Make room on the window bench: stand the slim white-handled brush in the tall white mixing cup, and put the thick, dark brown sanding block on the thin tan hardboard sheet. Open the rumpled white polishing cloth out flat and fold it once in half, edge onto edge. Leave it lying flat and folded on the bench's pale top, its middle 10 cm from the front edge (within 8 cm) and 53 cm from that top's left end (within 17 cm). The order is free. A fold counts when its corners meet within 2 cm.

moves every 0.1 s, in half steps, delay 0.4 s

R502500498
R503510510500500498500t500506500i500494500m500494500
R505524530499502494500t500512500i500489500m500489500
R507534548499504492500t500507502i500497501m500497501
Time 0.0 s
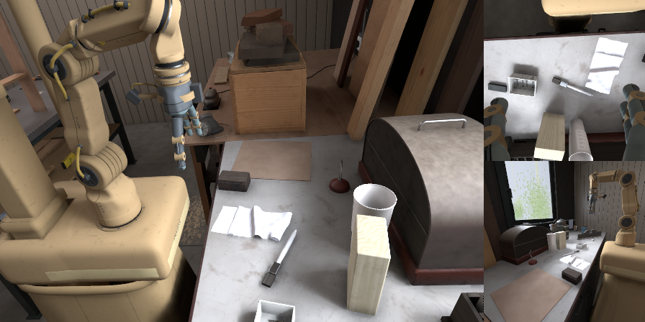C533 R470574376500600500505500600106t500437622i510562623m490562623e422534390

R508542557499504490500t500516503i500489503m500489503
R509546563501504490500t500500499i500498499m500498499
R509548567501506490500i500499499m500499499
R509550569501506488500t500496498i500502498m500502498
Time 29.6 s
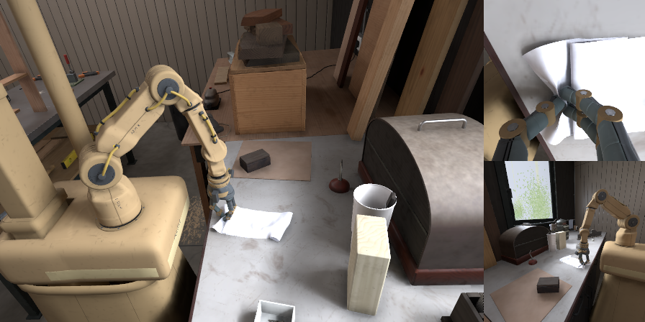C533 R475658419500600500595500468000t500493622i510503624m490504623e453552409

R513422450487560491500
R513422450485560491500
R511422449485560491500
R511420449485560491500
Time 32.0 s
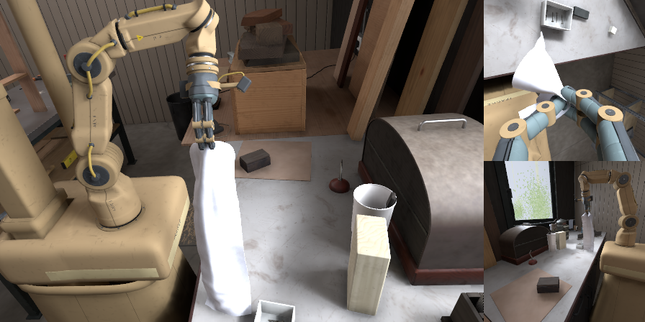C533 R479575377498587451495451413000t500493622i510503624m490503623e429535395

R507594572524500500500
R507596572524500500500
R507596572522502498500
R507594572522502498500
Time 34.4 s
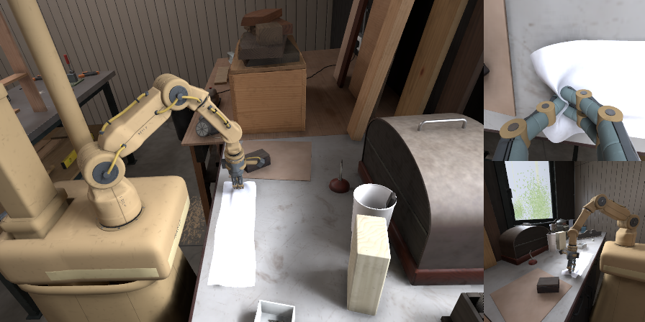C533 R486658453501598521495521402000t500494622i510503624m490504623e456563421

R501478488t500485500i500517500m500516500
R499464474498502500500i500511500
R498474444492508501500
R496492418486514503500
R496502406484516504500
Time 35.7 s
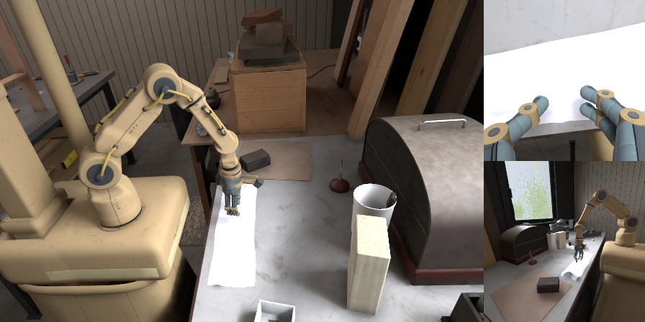C533 R484654419500600504476504403030t500477622i510522623m490522623e456553407

R502500498
hold
hold
R502500496
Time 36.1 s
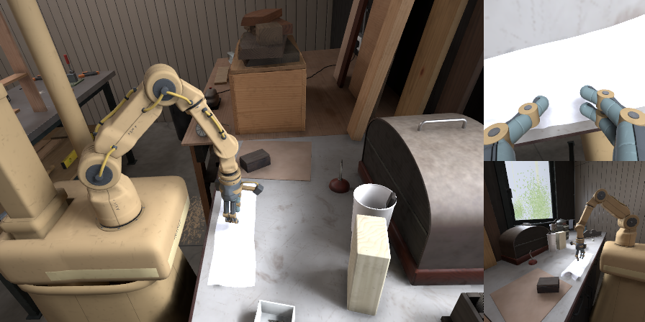C533 R483655414500600500473500404030t500477622i510522623m490522623e456553405

hold
hold
hold
R498516500
R494532499500498500500
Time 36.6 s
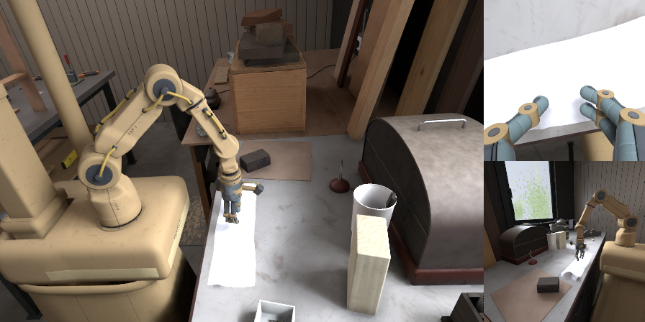C533 R484655414500600500473500404030t500477622i510522623m490522623e456553405

R494532499
R494524499500498500500
R498514498
hold
hold
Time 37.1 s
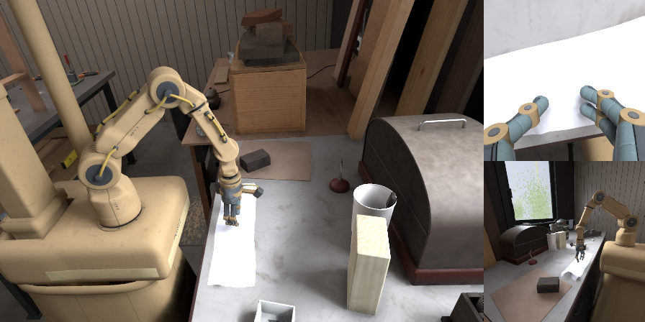C533 R483660414500600500474500403030t500477622i510522623m490522623e459557406

Rt500502500i500497500m500498500
Rt500504500i500495500m500496500
hold
Rt500504500i500495500m500496500
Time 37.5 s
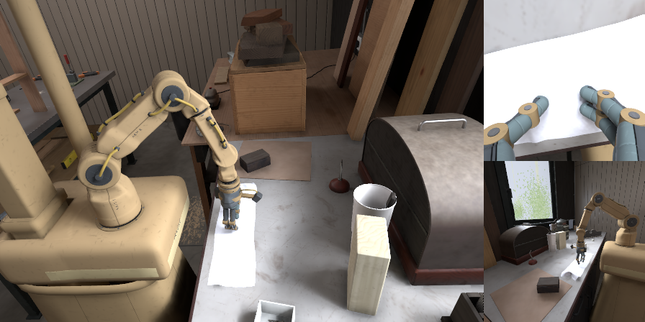C533 R482662414500600500475500403030t500477622i510522623m490521623e459557406

Rt500504500i500496500m500496500
Rt500504500i500496500m500496500
Rt500504500i500496500m500496500
Rt500504500i500496500m500496500
Rt500504501i500496501m500496501
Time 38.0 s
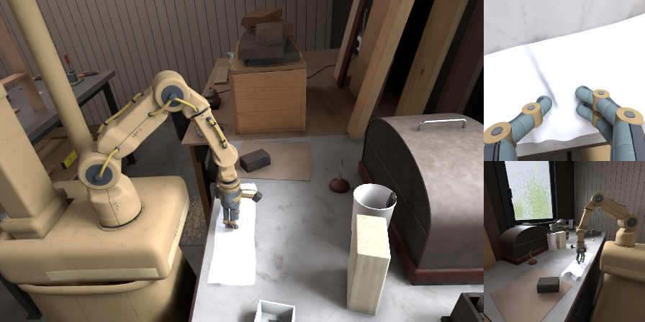C533 R482662414500600500475500403021t500481622i510517623m490517623e459557406

Rt500504501i500496501m500496501
Rt500504500i500496500m500496500
Rt500505500i500495500m500495500
Rt500505500i500495500m500495500
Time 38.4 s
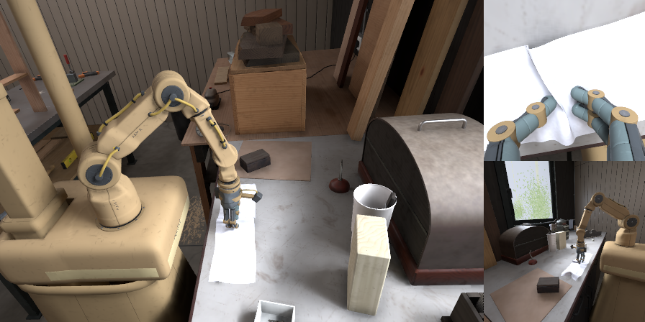C533 R482662414500600500475500403013t500486622i510512623m490513623e459558406

Ri500495500m500495500
Rt500504500i500495500m500495500
Rt500504500i500495500m500495500
Rt500504500i500495500m500495500
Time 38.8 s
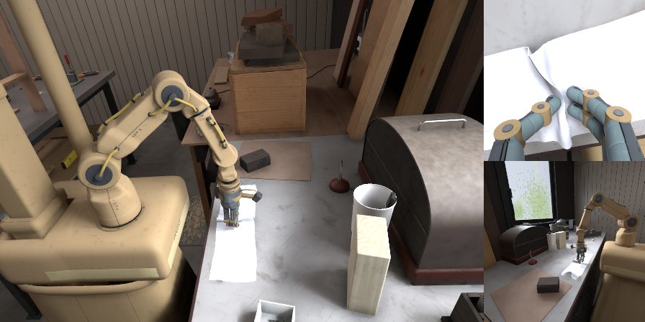C533 R482662414500600500475500403001t500492622i510507623m490507623e459557406

Rt500501500i500497500m500496500
Rt500505498i500495498m500495498
Rt500507497i500494497m500494497
hold
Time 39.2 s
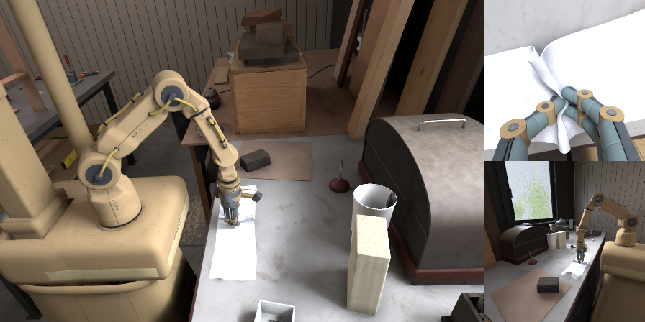C533 R482661414500600500475500403000t500493623i510504624m490504624e459557406

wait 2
R502480498
R502452500
R502432502500496500500
R503422506500494500500
R503414510500492502500
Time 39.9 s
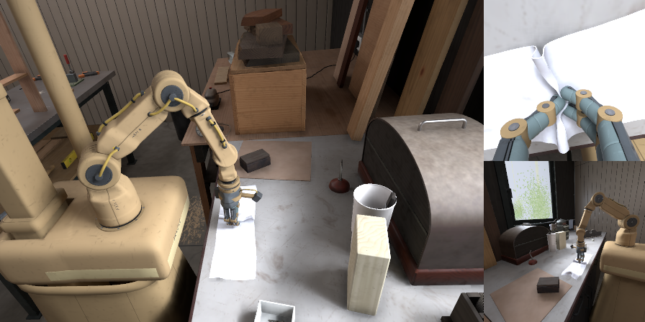C533 R482662414500600500475500403000t500494623i510503624m490504624e459557406

R505410514500488502500
R508408515500488500500
R508406515500488500500
R508406515500486502500
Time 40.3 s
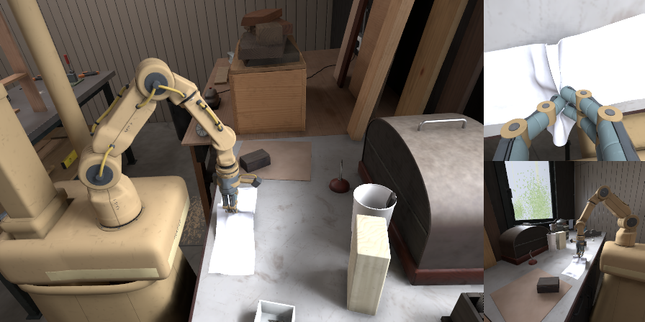C533 R483648415501600500477500403000t500494623i510503624m490504624e452549404

R509412513502488502500
R508434499508490501500
R504460481514492501500
R502496462522496500500
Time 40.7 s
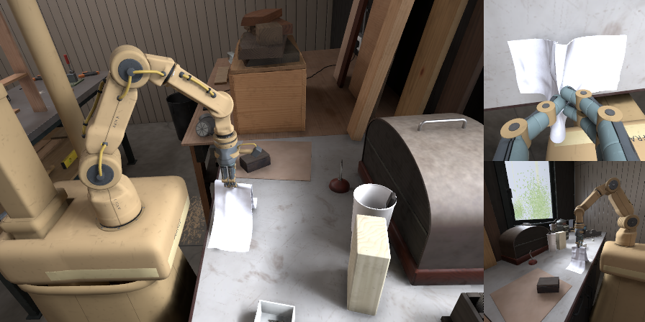C533 R484624419501600500487500401000t500494623i510503624m490504624e440540402

R501528448526498499500
R498542442528500499500
R498548440526500499500
R500552440524500500500
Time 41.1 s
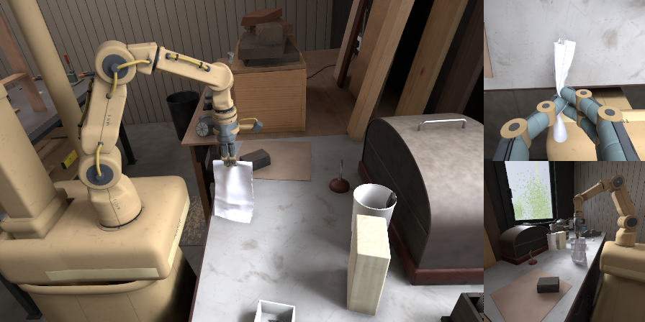C533 R485612418501600508494508400000t500494623i510503624m490504624e436538398

R498554440524500498500
R498558438522500498500
R497562436522498500500
R498560438522498500500
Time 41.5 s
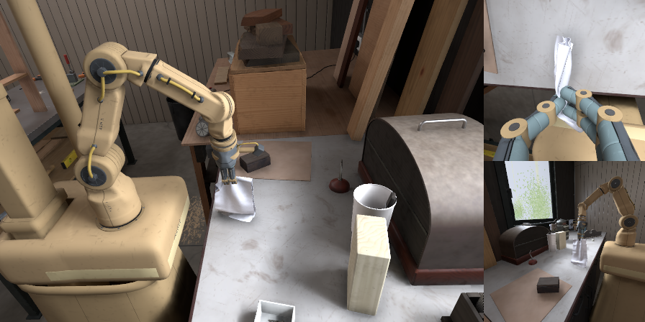C533 R485621407501596527494527404000t500494623i510503624m490504624e438539392

R500558440520500498500
R500556444518500498500
R498554446518498498500
R499550448516498498500
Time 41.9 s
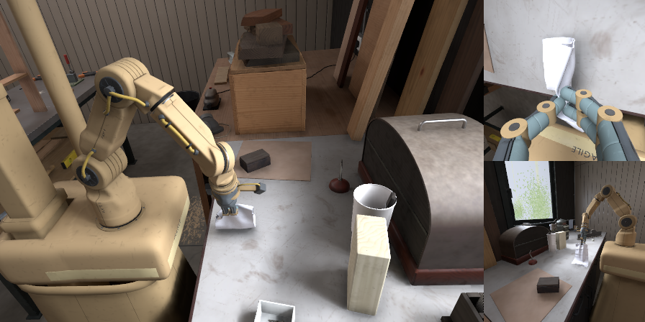C533 R484635392502588547495547412000t500494623i510503624m490504624e450548377

R499548450514500501500
R499546452510500501500
R499542454506500499500
R498536460
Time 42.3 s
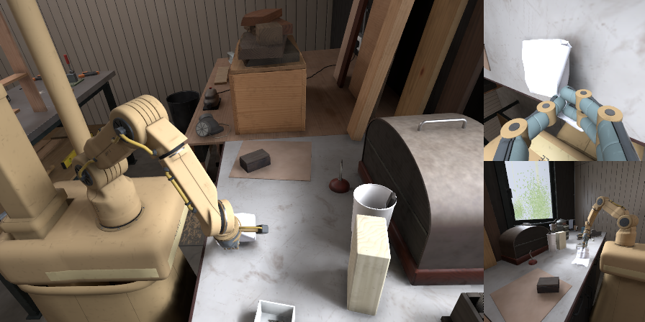C533 R483647380503579561496561421000t500494623i510503624m490504624e455562363

R499528468500500500500
R500516480
hold
hold
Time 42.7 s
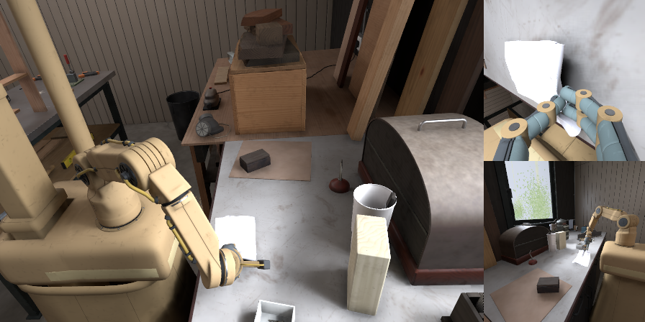C533 R483657370504574567496567426000t500494623i510503624m490504624e455575354

hold
hold
hold
R500500502
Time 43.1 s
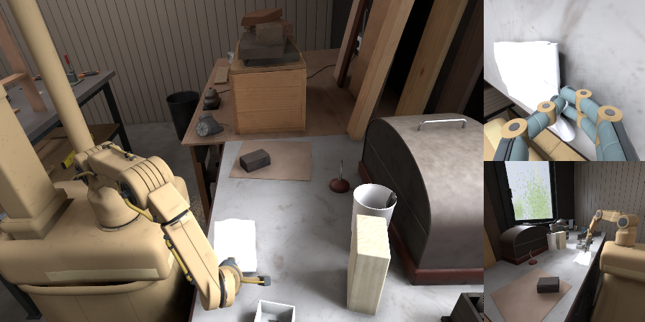C533 R482660367504574567496567426000t500494623i510503624m490504624e455578353

hold
hold
hold
R503476506494500501500
R501454514488500501500
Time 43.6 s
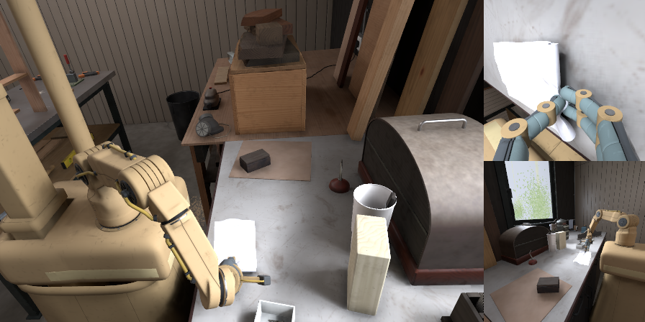C533 R482660367504574567496567426000t500494623i510503624m490504624e455578353

R500444522486500499500
R500442524484500500500
R503440528484500502500
R503438530484498502500
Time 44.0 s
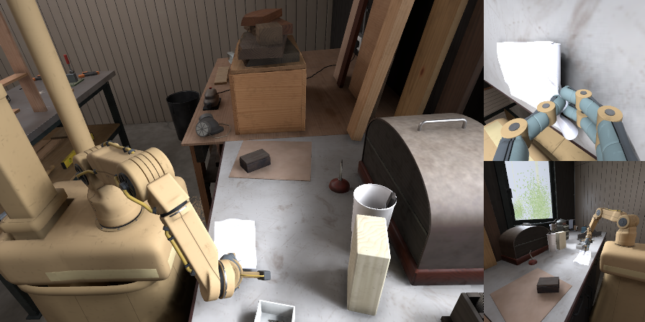C533 R483656368504577564496564424000t500494623i510503624m490504624e455575354

R501438530482498502500
R502436534482500502500
R502432536482500502500
R502428538480500502500
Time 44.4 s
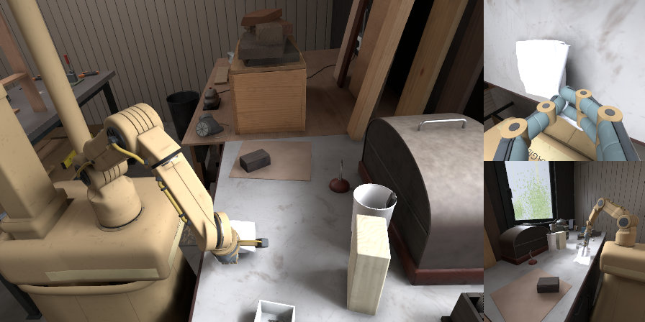C533 R483643374504584553495554416000t500494623i510503624m490504624e452558363

R502420542478500502500
R505414544478500502500
R503418548478500502500
R504424554478500502500
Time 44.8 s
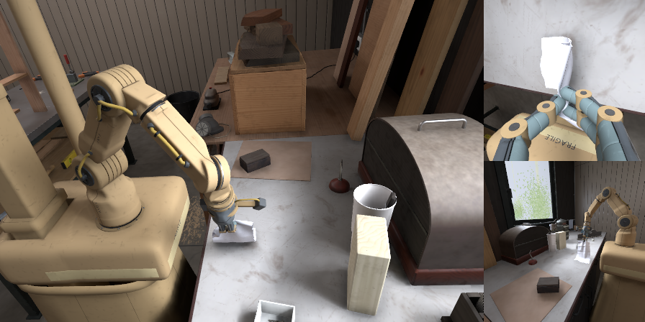C533 R483628381503592539495539408000t500494623i510503624m490504624e445545376

R504442562482500502500
R505462570486500501500
R506480578490500503500
R507492586492500503500
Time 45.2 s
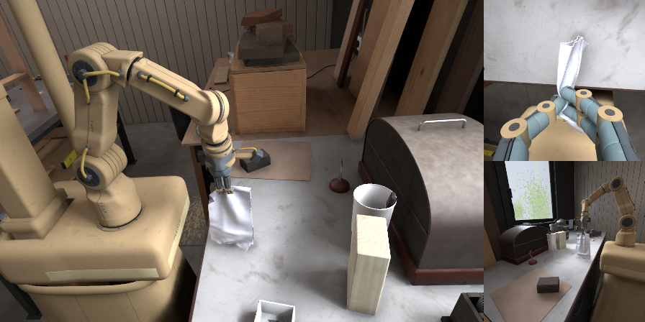C533 R484608393502598519495519402000t500494623i510503624m490504624e432536390

R507500590494500501500
R506504592496500500500
R506504592496500502500
R507502590496500500500
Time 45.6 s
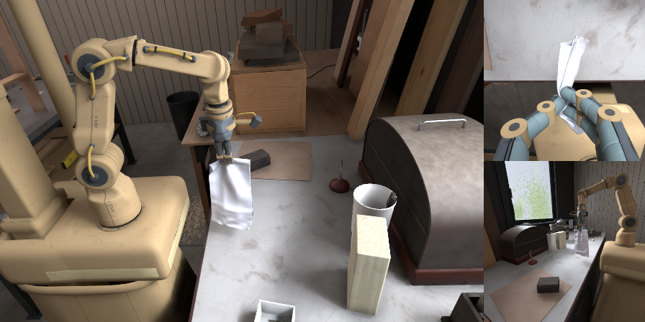C533 R484602408501600509494509401000t500494623i510503624m490504624e432536394

R506504582496500500500
R503504572498500500500
R504502558498500500500
R505502544
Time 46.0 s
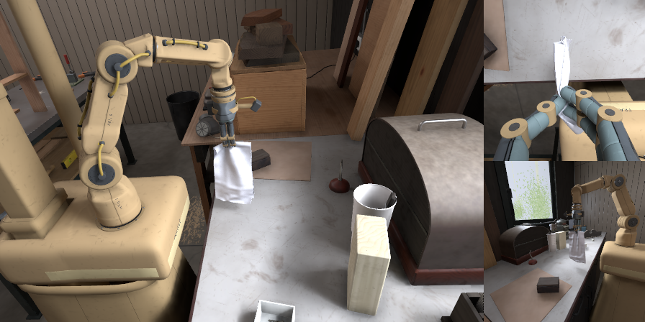C533 R486602432501600503494503400000t500494623i510503624m490504624e439540405

R502504524
hold
R502500498500500500500
hold
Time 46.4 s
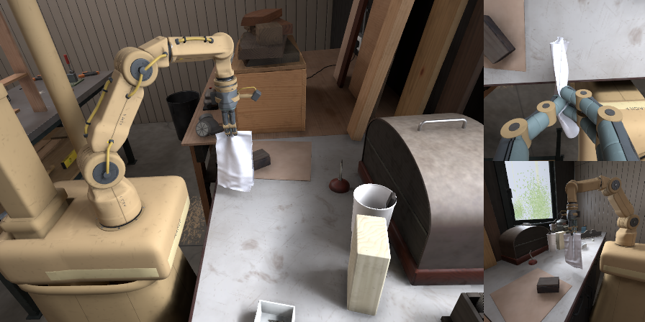C533 R486603444500600500494500400000t500494623i510503624m490504624e442545412

hold
hold
hold
hold
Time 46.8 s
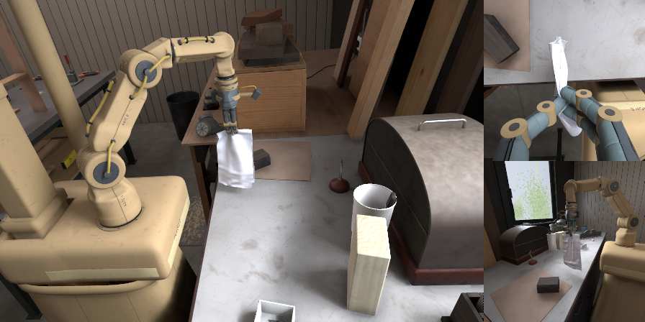C533 R487603446501600500494500400000t500494623i510503624m490504624e444546414

hold
hold
hold
hold
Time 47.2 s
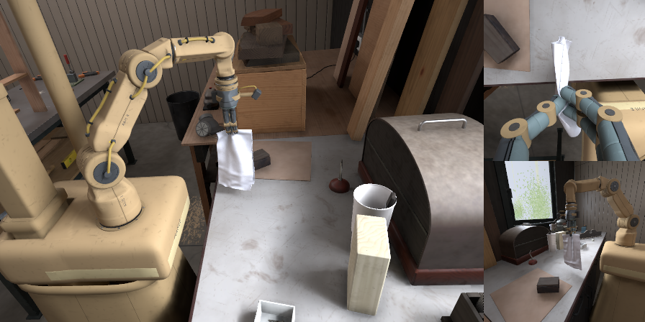C533 R487603446500600500494500400000t500494623i510503624m490504624e444546414

hold
hold
hold
hold
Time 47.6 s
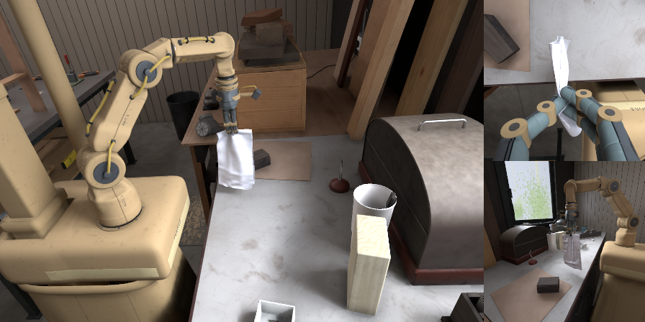C533 R487603446500600500494500400000t500494623i510503624m490504624e444546414

hold
hold
hold
hold
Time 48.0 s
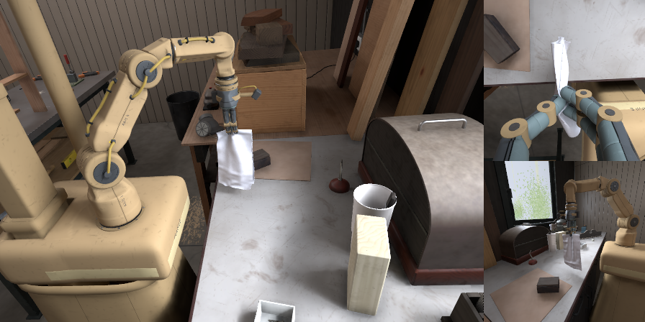C533 R487603446500600500494500400000t500494623i510503624m490504624e444546414

hold
hold
hold
hold
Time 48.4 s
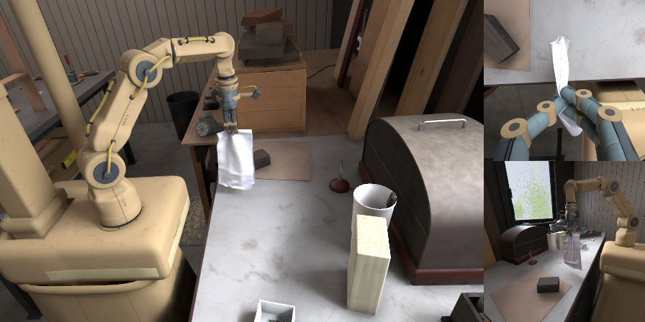C533 R487603446500600500494500400000t500494623i510503624m490504624e444546414

hold
R500512482502500502500
R500524466504500502500
R500528458504500500500
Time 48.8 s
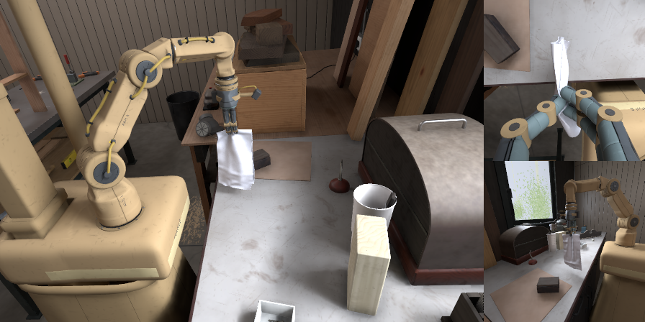C533 R487603446500600500494500400000t500494623i510503624m490504624e444546414

R499532454504500500500
R499534450506500499500
R498534444508500499500
R497530436510500499500
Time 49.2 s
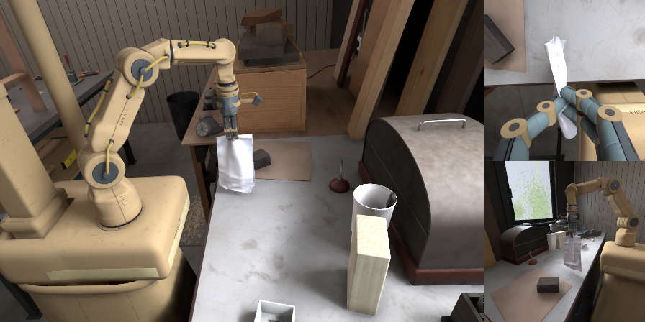C533 R486607442500600502494502400000t500494623i510503624m490504624e443545411

R497528430514498501500
R499526428516498500500
R498524426518500498500
R499526428518500498500
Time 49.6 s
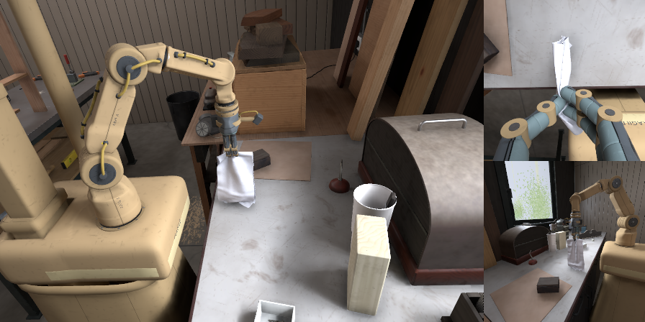C533 R486615428501600509494509401000t500494623i510503624m490504624e440540403

R499532430518500500500
R497540432520500500500
R499546434522500500500
R499552436522500500500
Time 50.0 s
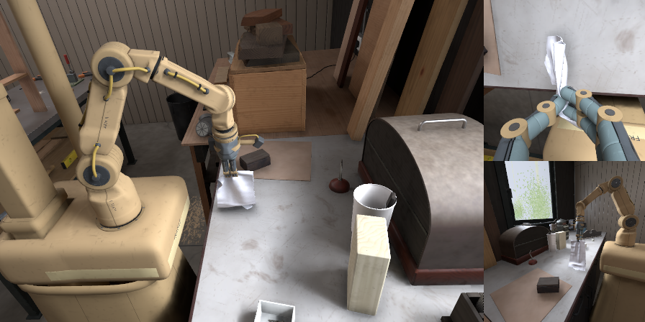C533 R485620415501598522495522403000t500494623i510503624m490504624e438539396

R499558436522500500500
R497558436522500500500
R498556438522500498500
R498554440520500498500
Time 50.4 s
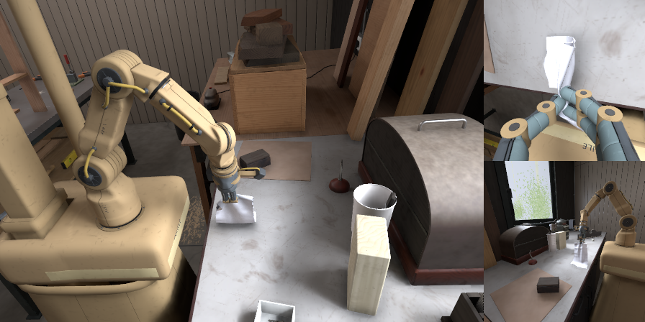C533 R484631398502591540495540409000t500494623i510503624m490504624e445543385

R500550442518500500500
R500548446516498500500
R499548450514498499500
R499544452510500499500
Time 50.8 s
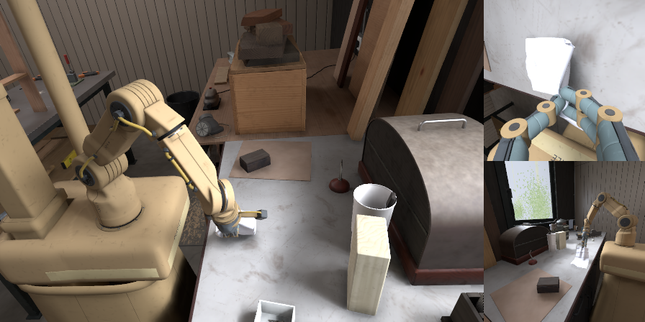C533 R483642387503584555495555416000t500494623i510503624m490504624e452551373

R499540452506500499500
R500536458502500500500
R499528468
R500514482500500500500
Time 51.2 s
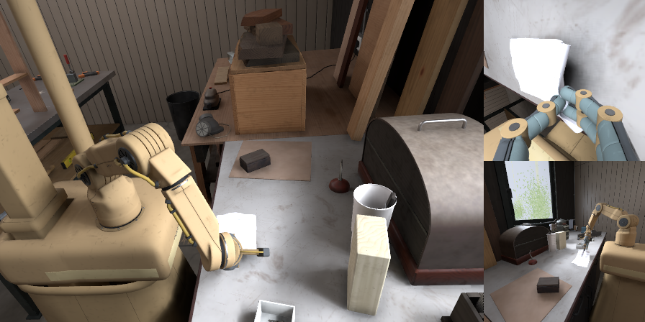C533 R483653375503576565496565424000t500494623i510503624m490504624e456566360

R501504494
hold
R500500500498500500500
hold
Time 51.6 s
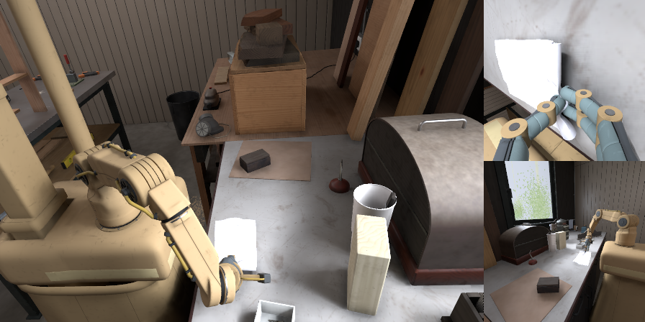C533 R482660367503574567496567426000t500494623i510503624m490504624e455577354

hold
R503476508494500501500
R502452516488500501500
R500442522486500501500
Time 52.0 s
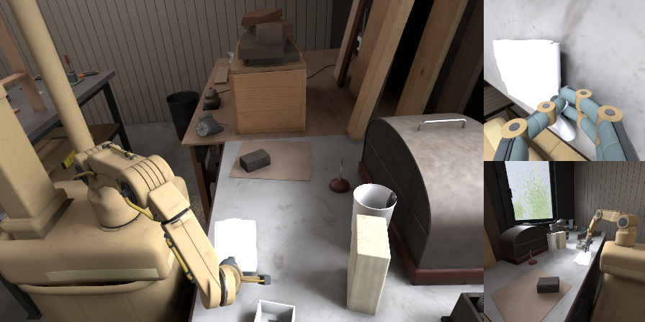C533 R482660367503574567496567426000t500494623i510503624m490504624e455578353

R500440524484500500500
R501438528482498500500
R501436532482496502500
R502434534482496502500
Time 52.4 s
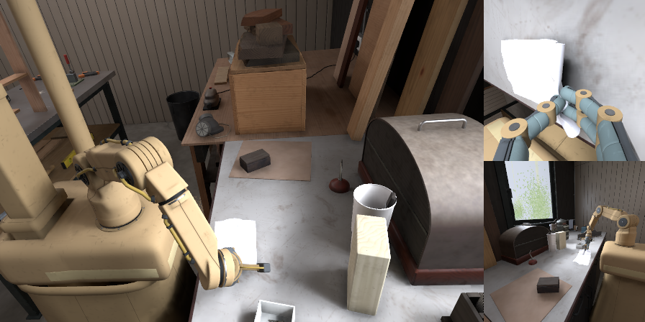C533 R483651370503579561496561421000t500494623i510503624m490504624e454566358

R500432534482496502500
R500428536482496500500
R500422540480496500500
R501416544478496502500
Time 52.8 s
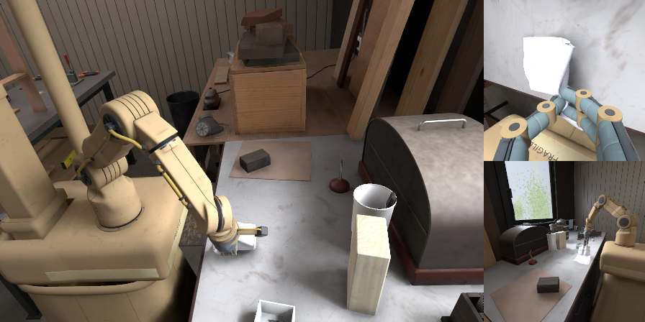C533 R483639376502587549497549413000t500494623i510503624m490504624e451554367

R501412548476494500500
R497416553476490500500
R494426559478486500500
R493446565484480500500
